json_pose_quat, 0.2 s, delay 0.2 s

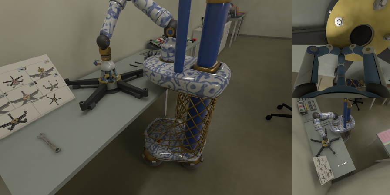R 346 292 852, 0 0 -100, -25 -97 0, 6, tips 0 -11 131, 10 5 131, -10 6 131. Base. Camera -352 842 1296, 50 -66 -56, -81 -58 -3
{"arm": {"position": [0.346, 0.292, 0.852], "rotation": [0.002, 0.992, -0.126, 0.002], "gripper": 0.006, "thumb": [0.000, -0.011, 0.131], "index": [0.010, 0.005, 0.131], "middle": [-0.010, 0.006, 0.131]}, "base": [0.000, 0.000, 0.000]}

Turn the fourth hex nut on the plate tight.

{"arm": {"position": [0.346, 0.292, 0.853], "rotation": [0.003, 0.870, -0.492, 0.000], "gripper": 0.011, "thumb": [0.000, 0.009, 0.116], "index": [-0.016, -0.010, 0.104], "middle": [0.014, -0.008, 0.106]}}
